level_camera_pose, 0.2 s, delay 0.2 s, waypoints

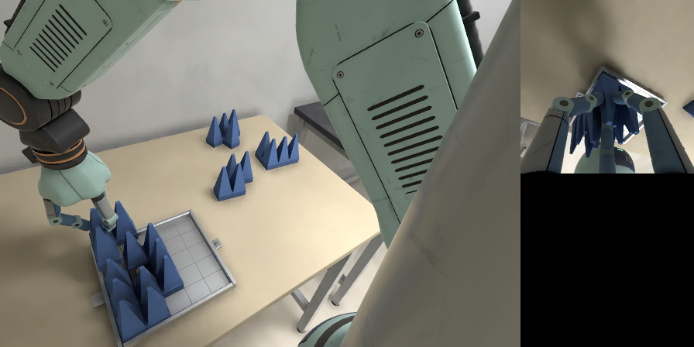R -244 424 314, 2 100 2, 83 -3 56, 17, tips 0 -14 145, 14 9 146, -16 9 146. Base. Camera 538, 8 65 75, 99 -13 0
R439606328502600502583497556017t500500500i500500500m500500500 B500500500

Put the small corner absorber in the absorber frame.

R438611328505600504582494557002t500512494i475490485m525490485 B501500500
